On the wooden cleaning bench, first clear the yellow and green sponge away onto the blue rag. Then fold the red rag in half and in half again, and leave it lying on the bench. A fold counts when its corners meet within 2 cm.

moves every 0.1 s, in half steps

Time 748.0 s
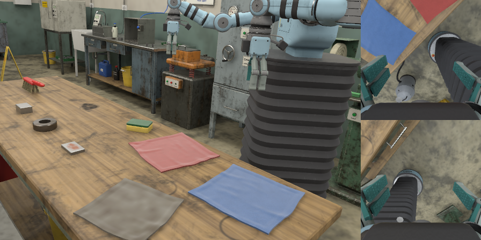C519 R495549634501600502503498600120e551511632 L559552486500600500504500600120e607493450

hold
L498500499
L484500499502498507500
L460502495504496514500e499530502
L434502489507494523500e496548505
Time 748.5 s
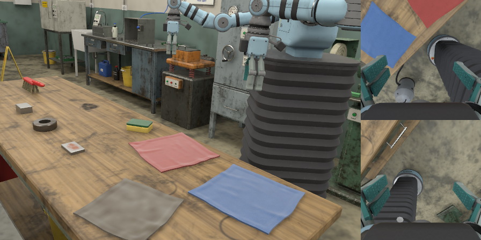C519 R495549634501600502503498600120e551511632 L555552486495600502503499600120e607495450

L411504483509490530500
L392504477511488537500
L378506474509484543500
L370506472509480543500
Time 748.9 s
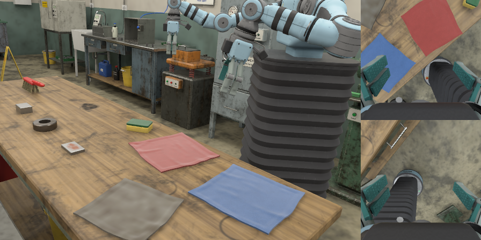C519 R495549633501600502503498600120e551511632 L533553481471595509496489599120e604513454

L366512472507480542500
L365524481506480538500
L370534497504480531500
L372544523503484524500
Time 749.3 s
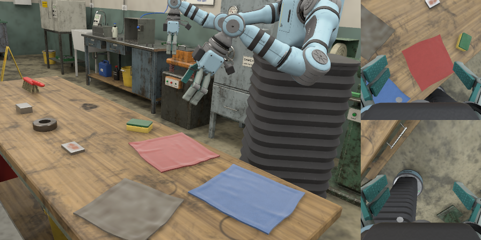C519 R495549633500600502503498600120e551511632 L504558477448585511487479597120e590533469

L381548555499490516500
L391546588494498511500
L400538623492508506500
L418526646489516501500
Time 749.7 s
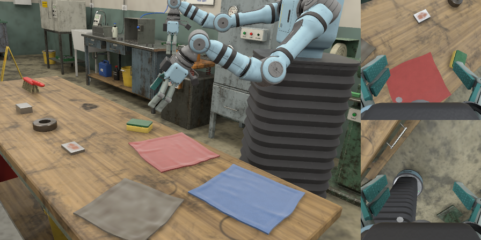C519 R494549633500600502503498600120e551511632 L479569495443582511489479597120e570541495

L432512661485522499500
L447498666484526499500
L462486660483528501500
L477478646483530501500
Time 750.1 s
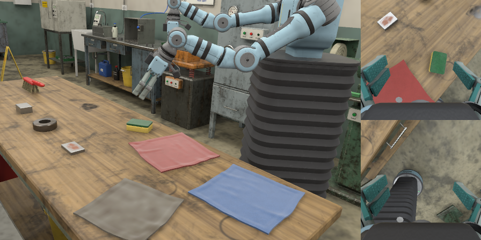C519 R494550634501600502503498600120e551511632 L468570525447584512505488599120e557535522

L487476622485526501500
L494480593487522502500
L499484561491516501500
L499490529
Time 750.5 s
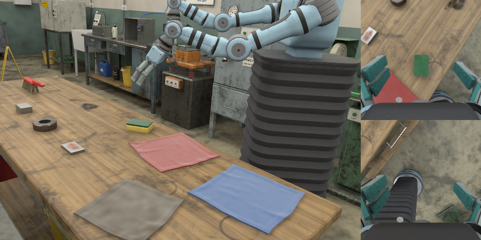C519 R494549634501600502503498600120e551511632 L466565551449585512524501597120e554528536

L499498508
hold
hold
hold
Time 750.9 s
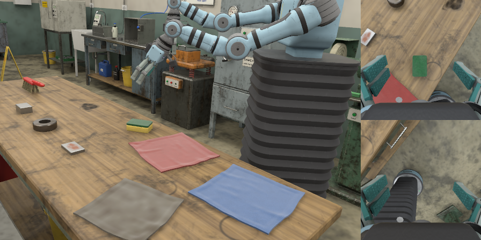C519 R494549633501600502503498600120e551511632 L465565552449585513524500597120e554528536

R502502501 L502502501
R502512501e500512500 L502512501e500514500
R500526500e500526500 L500526500e500528500
R500540500e500540500 L500540500e500542500
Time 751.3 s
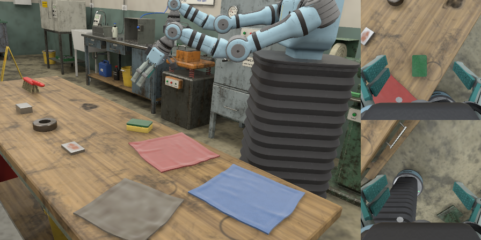C519 R495553634501600502503498600120e551514632 L466568552449585513524500597120e555531536

R500550500e500548500 L498550499e501546498
R500550500e502548501 L498550499e501546498
R500546500e500544500 L500544500e501544498
R500540500e500542500 L503540499e500544500
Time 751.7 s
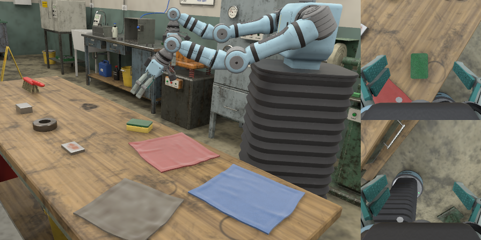C519 R494564634501600502503498600120e551525632 L465580552449585513524500597120e555541536

R502538501e500542500 L503540499e500544500
R502538501e500542500 L502540501e500542500
R500542500e500542500 L500540500e500542500
R500540500e500540500 L500540500e500542500
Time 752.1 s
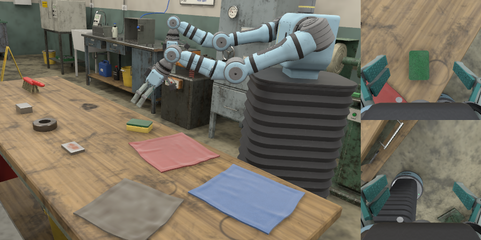C519 R495572634501600502503498600120e551534632 L466588552449585513524500597120e555551536

R500534500e498538499 L500534500e500540500
R501522498e498528499 L500522500e498530499
hold
hold
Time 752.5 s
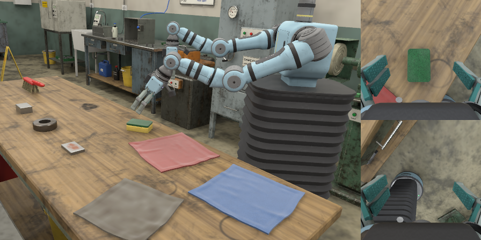C519 R494578634501600502503498600120e551540632 L465594552449585513524500597120e554557536

hold
hold
hold
L504528493500500500493
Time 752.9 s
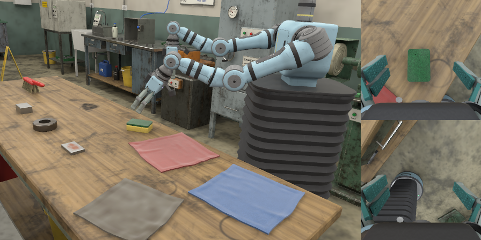C519 R495578633501600502503498600120e551540632 L466594552449585513524500597120e554557536

L508554488500502500483
L508562488
R500500500 L508560490499500502484
L506552496
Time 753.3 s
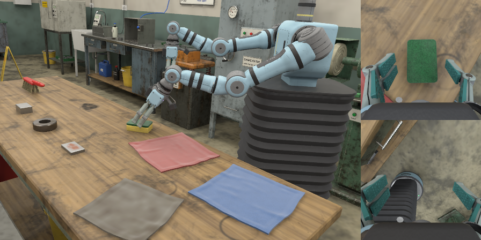C519 R494578633501600502503498600120e551540632 L467608549449585513525500597094e557562534

L504538499
L503522499
hold
hold
L500500500500500500460
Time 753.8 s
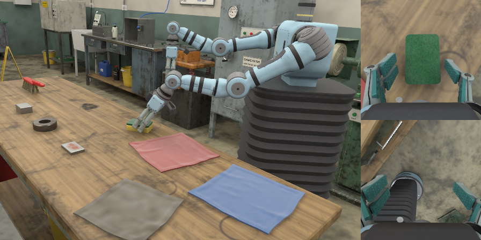C519 R494578634501600502503498600120e551540632 L467612549449585513525501597093e558563534

L500500500500500500460
L502500501500500500460
L502500501500500500465
hold
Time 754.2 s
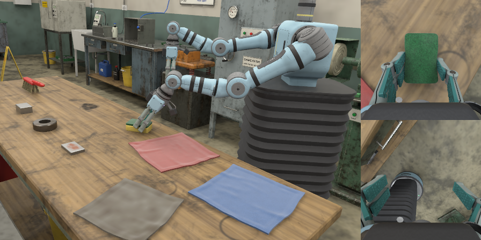C519 R494578634501600502503498600120e551540632 L468612549449585513525501597060e558563534

hold
hold
L500502500500500500496
hold
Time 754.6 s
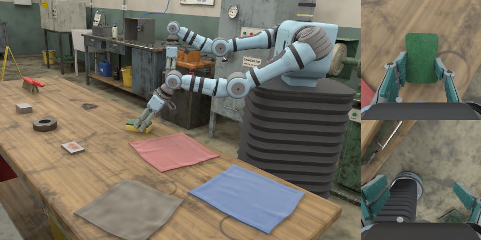C519 R495578634501600502503498600120e551540632 L468611549448585513525501597052e558563534

hold
R500496500 L500496500
R500482500e500484500 L500484500e498480499
R500466500e500466500 L500466500500500500496e498460499
